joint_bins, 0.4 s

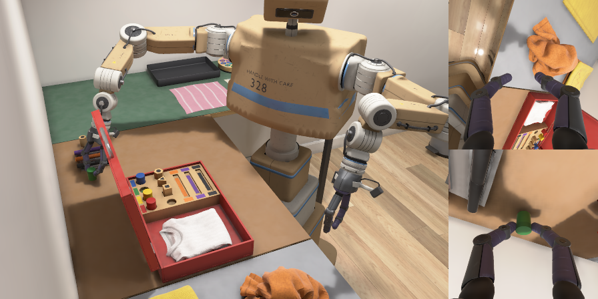R joints 100 52 -118 79 -49 -4 32, 536 -445 47, 41 -3 -91, 6 100 0, 23, tips 0 -19 146, 0 20 147. L joints 94 60 -79 115 -84 -14 -42, 452 351 146, 43 -4 -90, 89 -10 44, 40, tips 0 28 146, 0 -28 147. Torso joints 464. Base. Camera 1283 555 905, -70 -45 -55, -54 84 1

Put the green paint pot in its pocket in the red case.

155 145 138 175 98 121 138 16 128 128 128 128 128 128 128 128 128 128 128 128 128 80 128 128 128 128 128 128 128 128 128 128
